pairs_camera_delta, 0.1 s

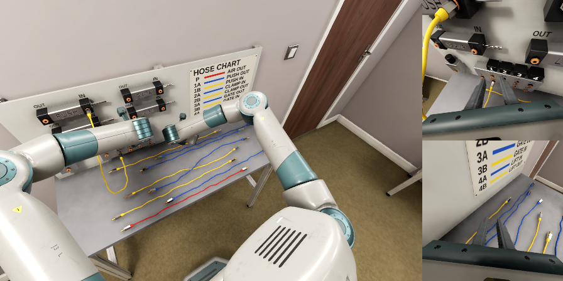R -92 -26 1045, 26 -1 97, 90 36 -24, 23. L -386 -1 825, -61 12 78, 59 -59 56, 39. Base. Camera 868, 6 -65 -75

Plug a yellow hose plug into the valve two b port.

R: position x=+50 y=-20 z=+39 rotation rx=-0.8 ry=+7.5 rz=+8.7 | L: position x=+4 y=+34 z=+57 rotation rx=+0.5 ry=-5.9 rz=-6.8 | base forward=+0 left=+0 turn_left=+0.0
